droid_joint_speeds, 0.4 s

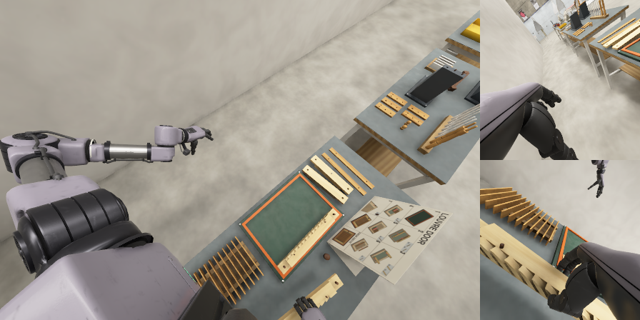R joints -47 48 111 81 -45 -84, 142 -365 94, 0 0 -100, 29 96 0, 39, tips 15 21 124, 23 74 125, 5 75 125, -13 75 121, -33 69 110. L joints -44 71 122 14 -35 59, 360 436 259, 0 0 -100, -100 0 0, 96, tips 15 12 123, 26 -105 124, 5 -106 125, -16 -106 122, -40 -102 103. Torso joints 743. Base. Camera 203 39 954, 30 27 -92, 67 -74 0

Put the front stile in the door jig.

[-0.01, 0.02, 0.00, 0.01, 0.01, 0.00, 0.75, 0.002, 0.003, -0.003, -0.003, -0.005, -0.002, 0.000, -0.003, -0.002, 0.000, 0.000, 0.000, 0.000, 0.000, 0.000, 0.02, -0.04, 0.01, 0.03, -0.03, -0.06, 0.00, 0.000, 0.000, 0.000, 0.000, 0.000, 0.000, 0.000, 0.000, 0.000, 0.000, 0.000, 0.000, 0.000, 0.000, 0.000, 0.000, 0.160, 0.148, -0.072]
